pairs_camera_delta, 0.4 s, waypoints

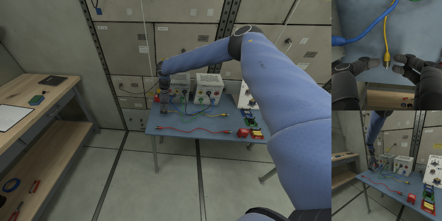R -11 -8 1053, -1 71 70, -6 70 -71, 28, tips 0 -26 159, 15 25 160, -15 24 160. Base. Camera 759, 0 -72 -70

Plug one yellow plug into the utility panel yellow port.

position x=+2 y=+21 z=+21 rotation rx=-0.2 ry=-1.2 rz=-1.1 grip=+1 thumb thumb_x=+0 thumb_y=+0 thumb_z=+0 index index_x=+0 index_y=+0 index_z=+0 middle middle_x=+0 middle_y=+1 middle_z=+0 | base forward=+0 left=+0 turn_left=+0.0
